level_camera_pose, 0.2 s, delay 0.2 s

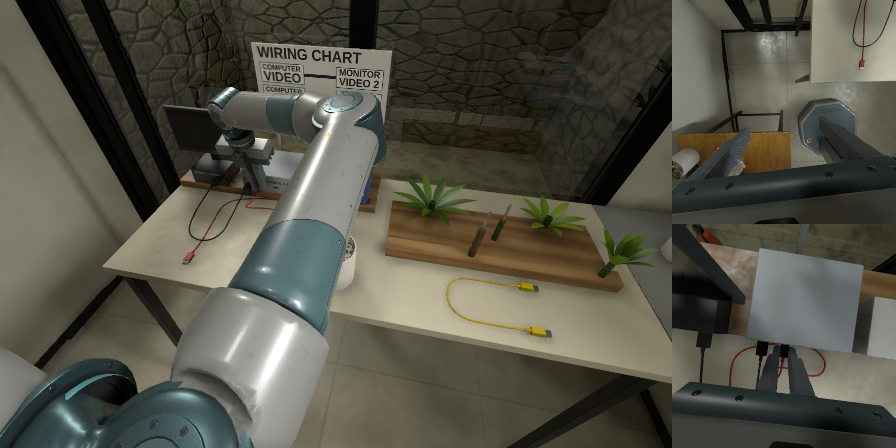R -217 538 723, 5 97 23, 98 0 -21, 15. L -690 311 423, 0 100 0, 100 0 -9, 128. Base. Camera 1397, 0 69 73, 100 0 0
R446634431505597523598500479015 L327578356500600500600500491128 B500500500

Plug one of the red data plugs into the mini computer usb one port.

R446635431505597524598500479000
